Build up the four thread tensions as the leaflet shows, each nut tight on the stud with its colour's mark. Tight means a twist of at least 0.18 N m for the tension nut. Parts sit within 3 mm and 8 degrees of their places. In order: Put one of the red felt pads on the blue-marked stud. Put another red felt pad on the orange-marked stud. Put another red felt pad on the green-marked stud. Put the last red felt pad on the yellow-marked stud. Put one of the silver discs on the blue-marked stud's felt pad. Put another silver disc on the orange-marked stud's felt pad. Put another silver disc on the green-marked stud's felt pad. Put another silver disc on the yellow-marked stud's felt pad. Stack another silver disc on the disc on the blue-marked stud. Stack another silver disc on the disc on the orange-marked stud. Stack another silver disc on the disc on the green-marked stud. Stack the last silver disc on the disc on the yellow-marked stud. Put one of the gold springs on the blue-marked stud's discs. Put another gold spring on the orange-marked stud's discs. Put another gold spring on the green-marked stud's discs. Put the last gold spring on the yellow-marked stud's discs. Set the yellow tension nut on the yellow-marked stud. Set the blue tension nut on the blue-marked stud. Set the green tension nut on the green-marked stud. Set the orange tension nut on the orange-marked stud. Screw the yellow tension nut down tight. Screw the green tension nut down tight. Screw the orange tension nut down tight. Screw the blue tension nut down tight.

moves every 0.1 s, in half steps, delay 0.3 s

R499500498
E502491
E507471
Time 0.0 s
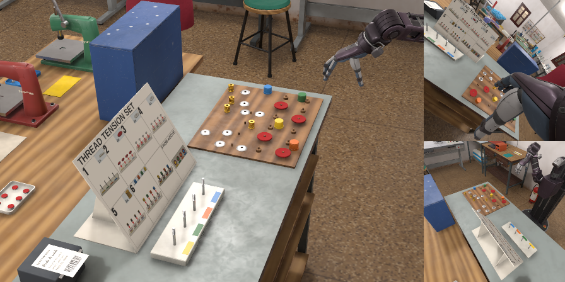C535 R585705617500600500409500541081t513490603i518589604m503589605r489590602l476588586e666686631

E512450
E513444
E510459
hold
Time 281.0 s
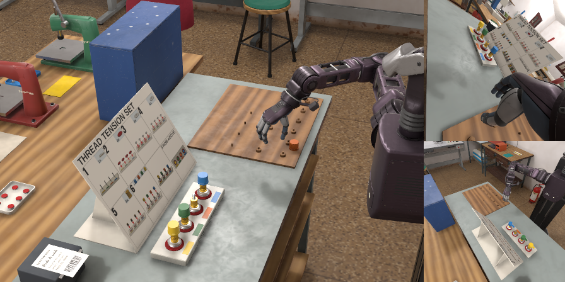C535 R541757623500600500406499467043t513512604i517567605m503567605r489567602l477569592e626719653

R541530547501488499500
R524530527
R509520511503498497500
hold
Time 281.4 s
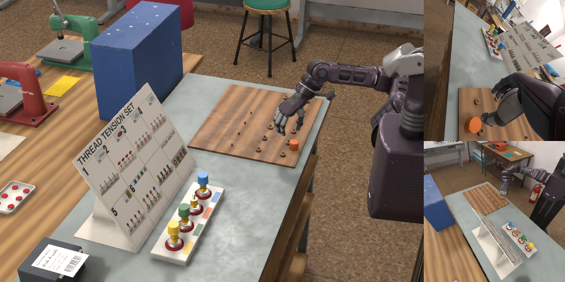C535 R555760639499600499412499453043t513512604i517567605m503567605r489567602l477569592e640728648

R499500499
hold
hold
hold
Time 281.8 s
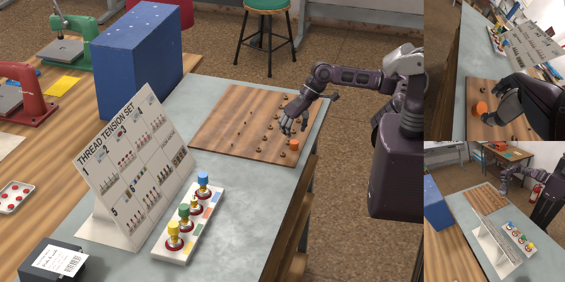C535 R559765643500600500413500450043t513512604i517567605m503567605r489567602l477569592e642729647

hold
R497500497
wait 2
R499498499
hold
R500510497
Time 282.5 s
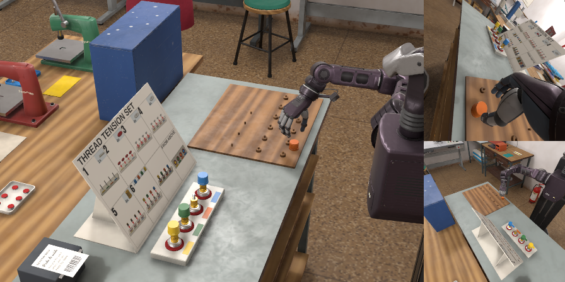C535 R558765643500600500413500451043t513512604i517567605m503567605r489567602l477569592e642729647

R503532497
R503544497
R501546499
R499540499
R499528499
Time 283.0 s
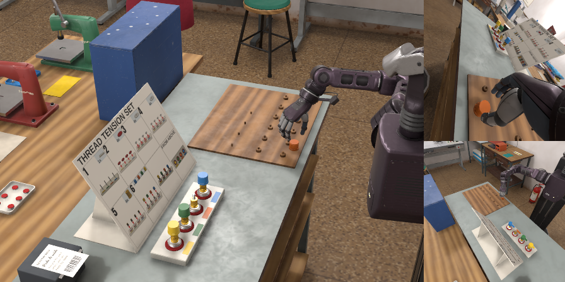C535 R559769643500600500413500451043t513512604i517567605m503567605r489567602l477569592e642729646

R499514499
hold
hold
Rt500505500i500495500m500495500r500495500l500497500
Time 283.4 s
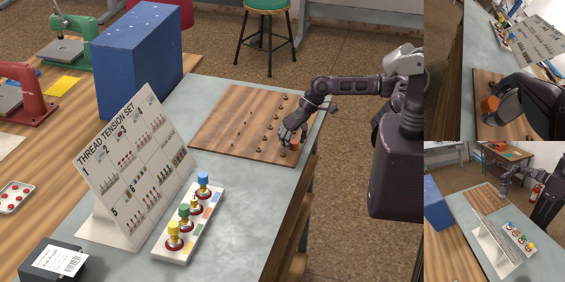C535 R559776643500600500413500451043t513512604i517567605m503567605r489567602l477569592e643729646

hold
Rt500505500i500495500m500495500r500495500l500497500
Rt500504500i500495500m500495500r500495500l500497500
Rt500504500i500495500m500495500r500495500l500497500
Rt500504500i500495500m500495500r500495500l500497500
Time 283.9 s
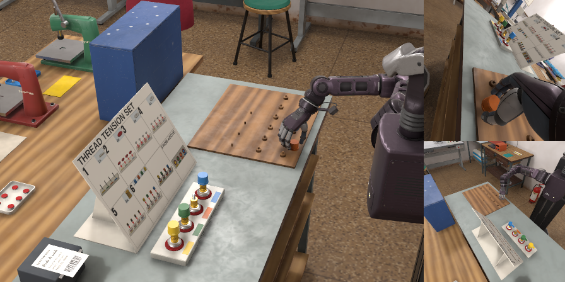C535 R559777643500600500413500451036t513515604i517563605m503563605r489563602l477566592e643729646

Rt500504500i500495500m500495500r500495500l500497500
Rt499499500i500495500m500499500r500495500l500497500
Rt500503499i500499499r500495500l500491500
Rt500509498i500498499m501498499
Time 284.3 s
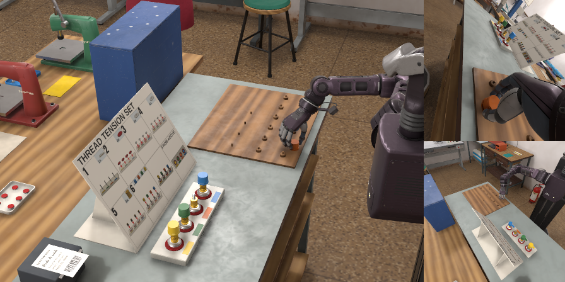C535 R559777643500600500413500451026t513519605i517557605m503558605r489558602l477563592e643729646

Rt501514497i500497499m501497499
Ri500495499
R500498497i500493498m500495498
R500490497m500494498
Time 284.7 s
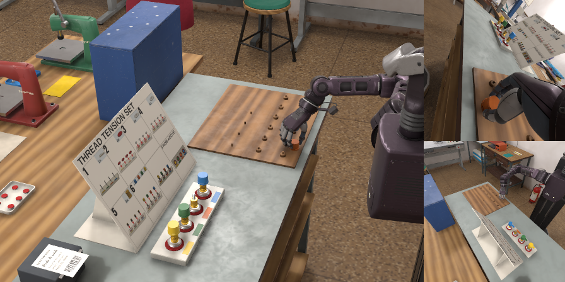C535 R559777643500600500413500451024t513520604i517556605m503557606r489552602l477555592e643729646

R499480499
R499466499
R500458497e497504500
R500470497
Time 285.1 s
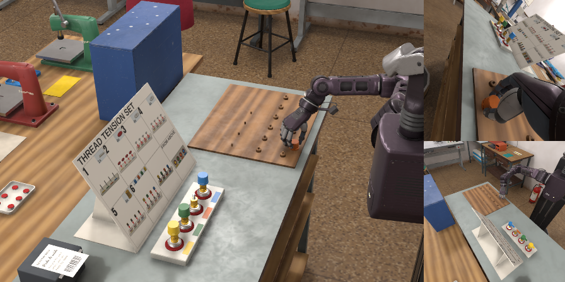C535 R559776643500600500413500451023t513521604i518556605m503557605r489551602l477553592e643729646

R499486499
hold
hold
R488480486
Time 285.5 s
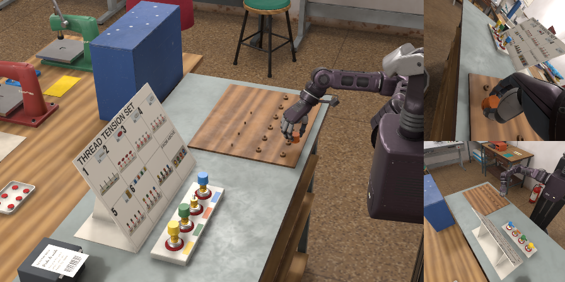C535 R559769643500600501413500451023t513521604i518556605m503557605r489551602l477553592e643729646

R475462474
R453458454500504500500
R434462436500506500500
R422470425500506500500
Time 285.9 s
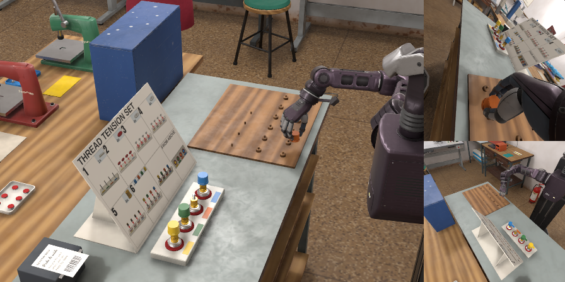C535 R558767642500600500413500451023t513521604i518556605m503557605r489551602l477553592e642729647

R421478421499506501500
R421482421499508501500
R419484419499508501500
R418486418499508501500e390442498
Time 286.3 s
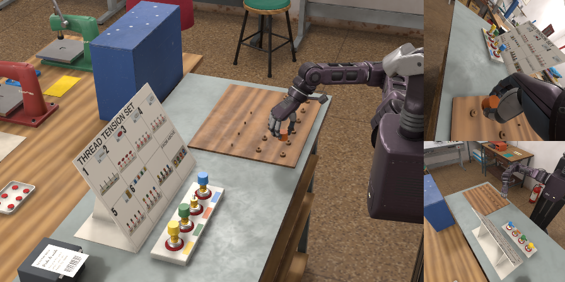C535 R546759630500600501411501453023t513521604i518556605m503557605r489551602l477553592e630721652

R418486418499508501500
R421484421500510500500
R421484418500510500500
R419484419500508503500
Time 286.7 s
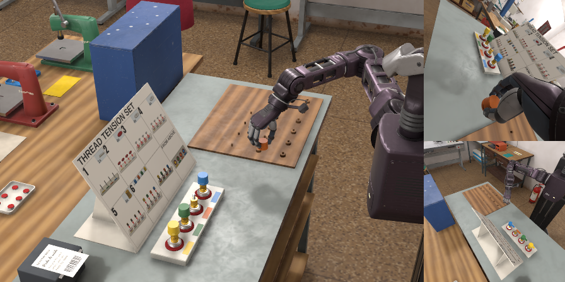C535 R529756613500600500409500458023t513521604i518556605m503557605r489551602l477553592e608709654

R419486419500508503500e398460448
R419486419499508501500
R419484422500508503500
R419488422501508501500t502511497
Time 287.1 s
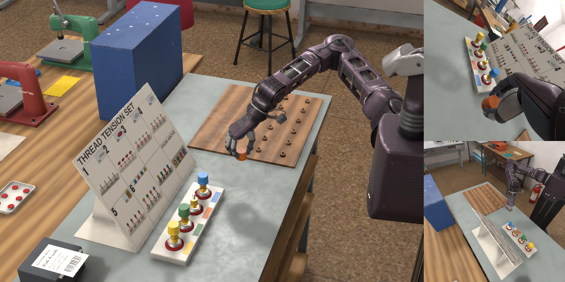C535 R512753596501600500407501464023t513521604i518556605m503557605r489551602l477553592e584699647

R421492421501508501500
R427502426499508501500
R434512436500506503500e440506433
R453524456500504503500e457510449
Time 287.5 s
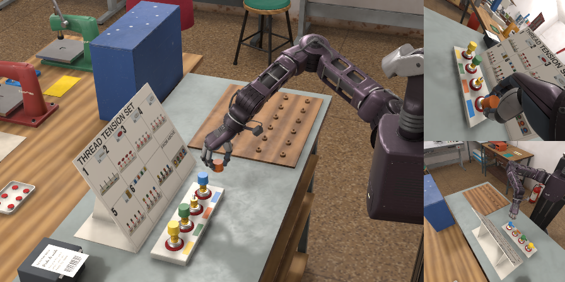C535 R494750580501600500405501470022t514521604i518556605m503557605r489551602l477553592e563693633

R474530475
R490522490
Rt499511498
hold
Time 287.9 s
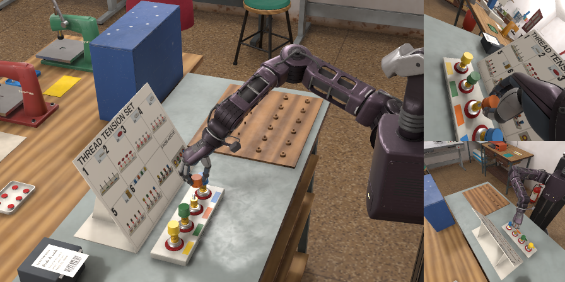C535 R481753566501600500404501473022t515521604i518556605m503557605r489551602l477553592e550694619

hold
hold
hold
hold
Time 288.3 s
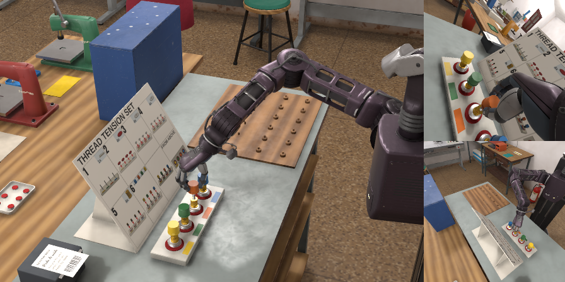C535 R480756565500600500403500474022t514521604i518556605m503557605r489551602l477553592e549696618

R504498498
hold
hold
hold
R500508497
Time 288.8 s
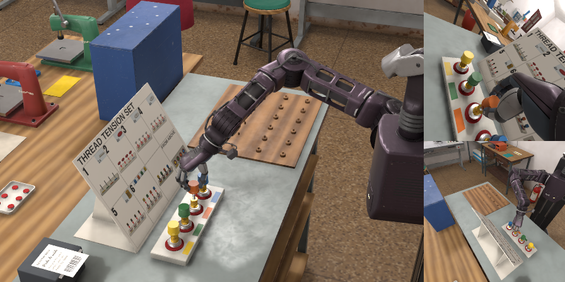C535 R480756565500600500403500474022t514521605i518556605m503557605r489551602l477553592e549696618

R500518497
R501522499
R501516499
R501510499
hold
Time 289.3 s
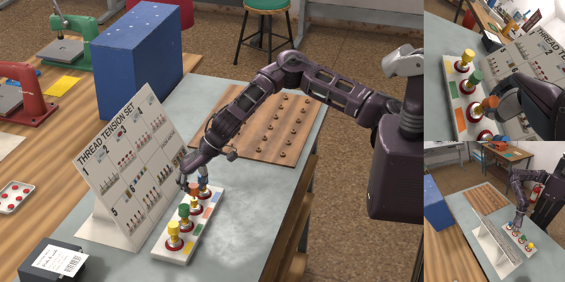C535 R480758565500600500403500474022t514521605i518556605m503557605r489551602l477553592e548697618

hold
hold
R503504497
R503510497500508500500
R501510499501544499500
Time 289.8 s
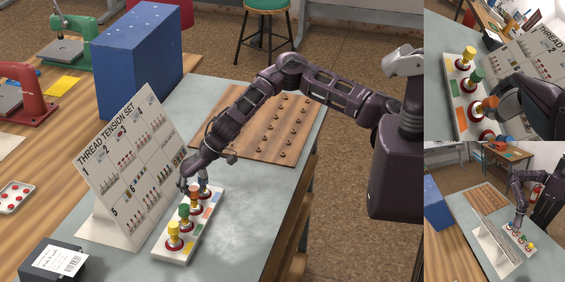C535 R480760565500600500403500474022t514521605i518556605m503557605r489551602l477553592e548698618

R500502497501582499500e477484454
R500500497501604501500
R500500500501604501500t500509498i500495500m500495499e469484425
R503500500500572500500t500503500i500498500m500498500
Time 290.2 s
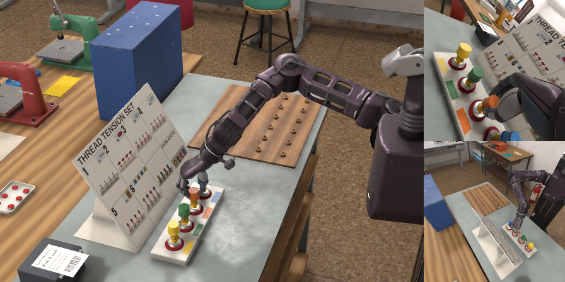C535 R480762565501600500400501495022t514522605i518556605m503557605r489551602l477553592e547699616

R503500500501534501500t500499500i500501500m500501500r500501500l500501500
Rt501497500i500503500m500503500r500503500l500503500
R503500500501502499500t501495500i500505500m500504500r500506500l500506500
Rt500490499i499511499m500509499r500511500l499514500
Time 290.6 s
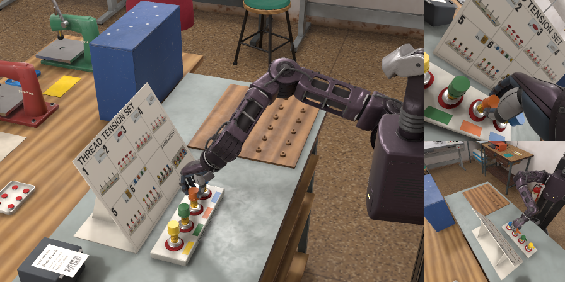C535 R479762565500600499415500553024t513521605i518556606m503558606r489551602l477553592e541695603

R501498496500500500500t499493500i499509500m500507500r500510500l500511500
Ri500504500m500504500r500510500l500509499
R503496497
R501474499i500499500e507470493
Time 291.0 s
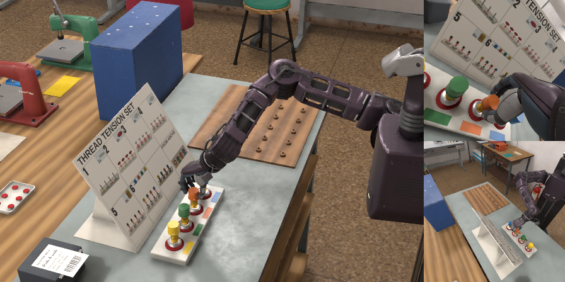C535 R479762565500600500416500555042t513512604i518567605m503566605r489562602l476566592e541696602

R501450499e512450490
R503440497t500501500
R503446497
R501466499
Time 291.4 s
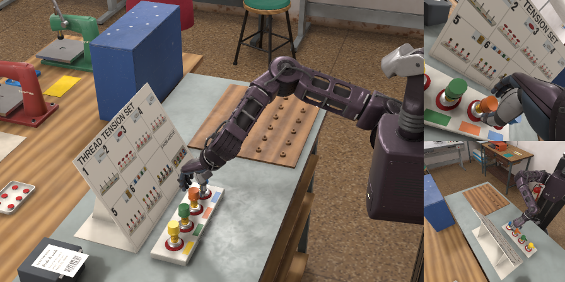C535 R479759566500600500416500555043t513511605i518567605m503567606r489567602l476569591e542693602

hold
hold
hold
B501501502
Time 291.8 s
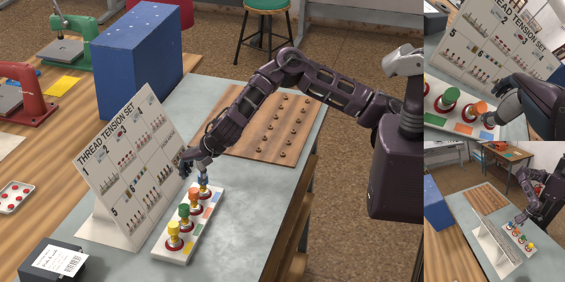C535 R480750565500600500416500555042t513512605i518567605m503567606r489567602l476569591e544687601

B503504509
B506510521
B509516533
B512521544
B514526553
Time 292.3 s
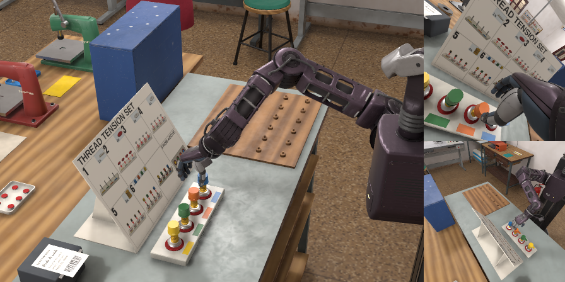C535 R478749562500600499415500553042t513512605i518567605m503567606r489567602l476569591e542687600

B516529561
B518533568
B520536573
R501498497 B520538577
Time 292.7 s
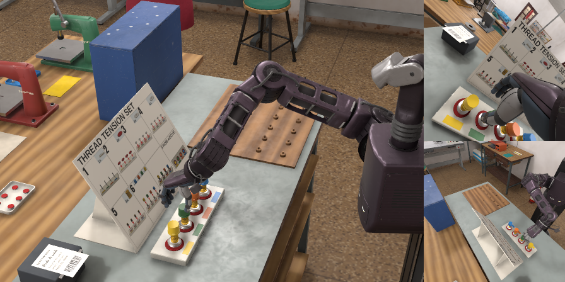C535 R467750528500600500408500538042t513512605i518567605m503567606r489567602l476569591e524687574

B520538578
B520538579
B520537577
B519536573
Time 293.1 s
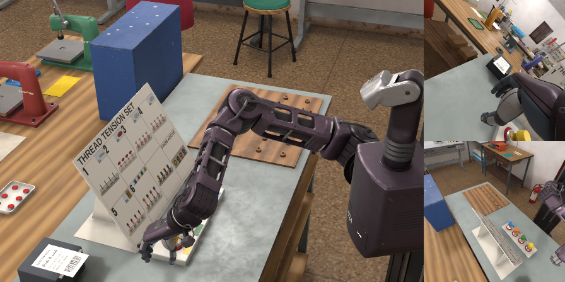C535 R461750479500600500401501517042t513512605i518567605m503567606r489567602l476569591e506687537

B518533567
B516529560
B514525552
B511520541
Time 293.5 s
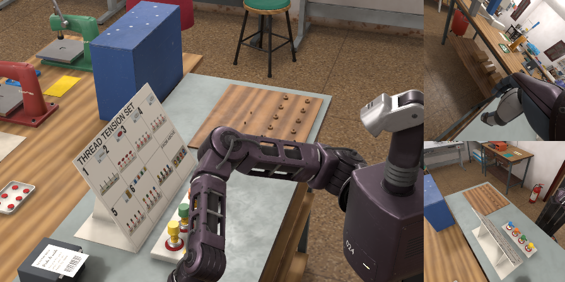C535 R466750436500600500400500497042t513512605i518567605m503567606r489567602l476569591e499686507

B508514530
B505509519
hold
hold
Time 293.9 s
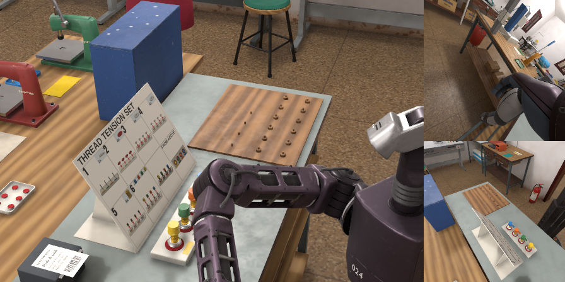C535 R475750404500600500402500482042t513512605i518567605m503567606r489567602l476569591e497686475

hold
B500500501 E492499
E468497
E435493
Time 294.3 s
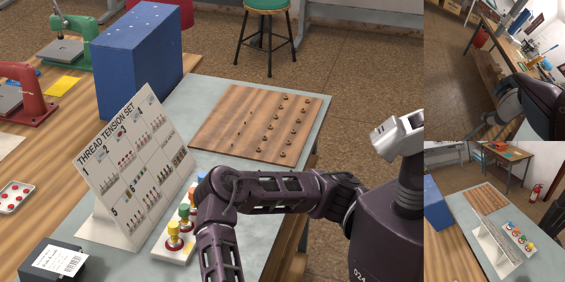C535 R476749402500600500402500480042t513512605i518567605m503567606r489567602l476569591e497686472

E408490
E400489
E413490
E444494
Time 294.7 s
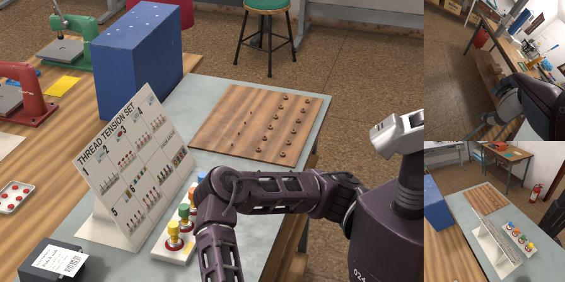C535 R476750401500600500402500480042t513512605i518567605m503567606r489567602l476569591e497687472

hold
hold
hold
hold
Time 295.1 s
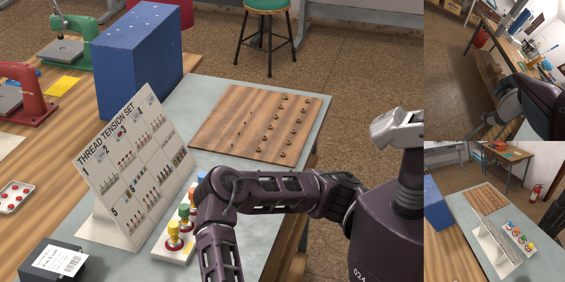C535 R476750401500600500402500480042t513512605i518567605m503567606r489567602l476569591e497687472

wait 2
R502498525500498500500t500499500i500501500m500501500r500501500l500501500e500480522
R500500555500494500500e495468548
R497500585500492500500e486472578
R495500603500492500500i500501500e480482598
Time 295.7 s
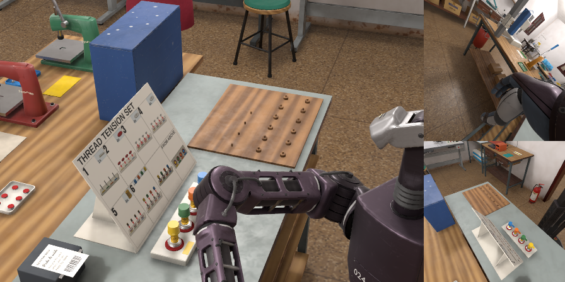C535 R476750401500600500402500480042t513512605i518567605m503567606r489567602l476569591e497687472

R492502610500494500500e479498611
R494502613500494500500e483508618
R494502613
R496500612503498501500
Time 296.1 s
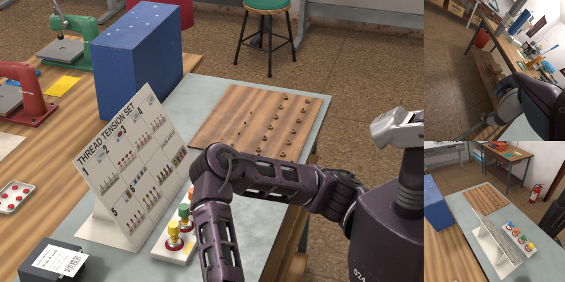C535 R475750417500600499403500475044t513511605i518568605m503568606r489568602l476570591e495681487

R494500613
R493500611
R493502611502502499500e532530620
R493502611e541546619
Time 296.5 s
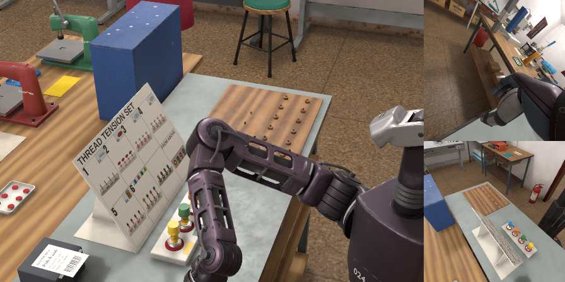C535 R474750441500600499404499472044t513511605i518568605m503568606r489568602l476570591e493683513

R495502610502504499500e547570622
R494502613502506499500e556594616
R493502611500508500500e565602601
R493504611502510499500e572602587
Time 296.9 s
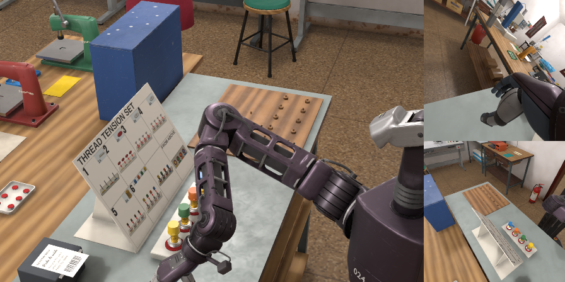C535 R472751466500600499404500473044t513511605i518568605m503568606r489568602l476570591e499691539

R493502611503510501500e576592570
R493502611503512501500e580568558
R492502614503514501500e585546550
R491502612503514501500e581526541
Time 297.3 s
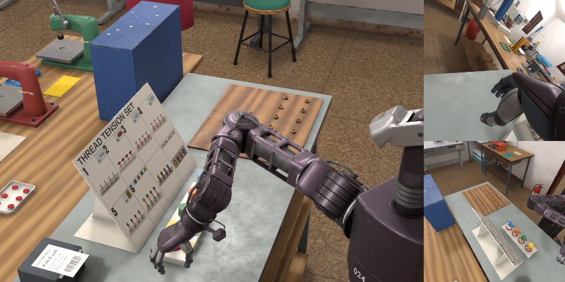C535 R470751490500600499403500478044t513511605i518568605m503568606r489568602l476570591e513712561

R491502605500514500500e576508534
R494504594502514499500e565492527
R495504574503512501500e551486520
R495504551503508501500e535484513
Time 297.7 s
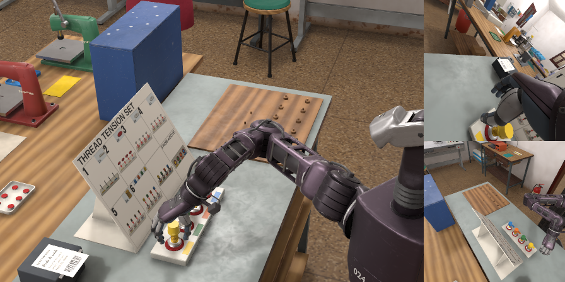C535 R469752514500600499401500486044t513511605i518568605m503568606r489568602l476570591e530723572

R497502525
R500502507500502500500
R499500498
hold
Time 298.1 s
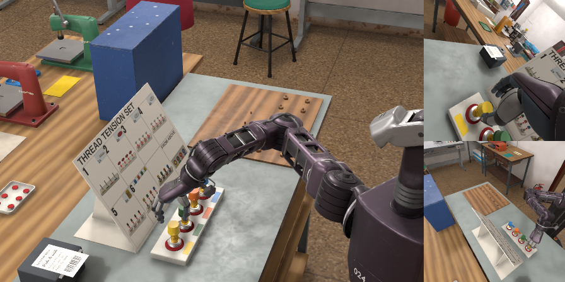C535 R468753531500600500400500494044t513511605i518568605m503568606r489568602l476570591e541721576

hold
Rt500497500i500503501m500502500r501499500
Rt500491500i501510501m500507500r501487496l501494500
Rt500484500i502515500m501514500r501474483l503479495
Rt500482499i502514499m502518500r502468463l506463477
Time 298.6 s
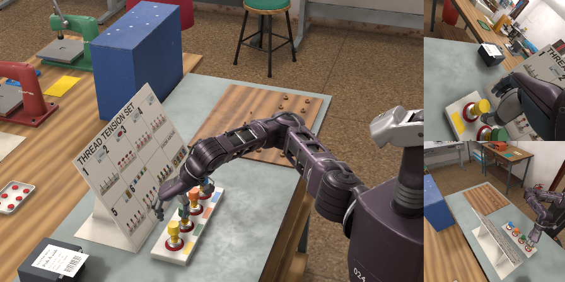C535 R467753532500600500400500495044t513511605i518568605m503568606r489568602l476570591e542720576

R501500497t500487498i501510498m502514499r502480461l505471463
Ri501506498m501508499r501493474l502487467
Rl500499484
Ri500503499r500501497l500500496
